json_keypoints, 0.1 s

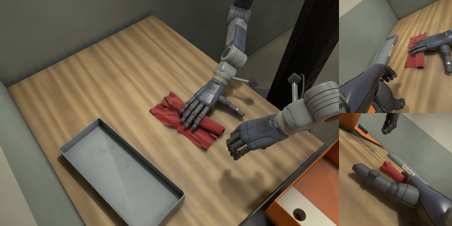R 540 27 781, 39 10 -91, 89 22 41, 96, tips 123 19 41, 27 144 96, 4 153 102, -17 145 97, -40 125 83. L 569 234 922, 0 0 -100, -78 63 0, 62, tips 15 -9 124, 21 -85 125, 4 -86 125, -12 -86 121, -28 -87 109. Base. Camera 927 405 1574, -32 -49 -81, -80 60 -5
{"right": {"points": [492.2, 15.3, 890.5, 488.2, 14.3, 757.3, 590.9, 40.2, 804.5], "thumb": [123.0, 19.3, 41.5], "index": [27.1, 143.8, 96.3], "middle": [4.4, 153.0, 101.8], "ring": [-17.4, 145.0, 97.4], "little": [-39.7, 124.7, 82.6]}, "left": {"points": [568.9, 233.1, 1042.5, 537.0, 259.2, 922.6, 600.5, 208.0, 922.4], "thumb": [14.9, -9.0, 124.1], "index": [20.9, -85.4, 125.3], "middle": [3.7, -85.6, 125.2], "ring": [-12.4, -85.5, 121.4], "little": [-27.9, -87.4, 108.8]}, "base": [0.0, 0.0, 0.000]}

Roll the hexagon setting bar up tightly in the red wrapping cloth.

{"right": {"points": [510.4, 19.0, 886.6, 504.2, 18.5, 753.5, 607.7, 44.1, 799.0], "thumb": [123.4, 19.2, 41.1], "index": [26.4, 143.5, 97.2], "middle": [4.4, 153.1, 101.7], "ring": [-17.4, 144.3, 97.8], "little": [-39.8, 121.6, 86.7]}, "left": {"points": [569.3, 233.1, 1042.3, 537.3, 259.2, 922.5, 600.8, 208.0, 922.1], "thumb": [15.1, -8.6, 124.1], "index": [20.9, -84.8, 125.5], "middle": [3.6, -85.5, 125.1], "ring": [-12.4, -85.7, 121.4], "little": [-27.8, -87.5, 108.7]}}
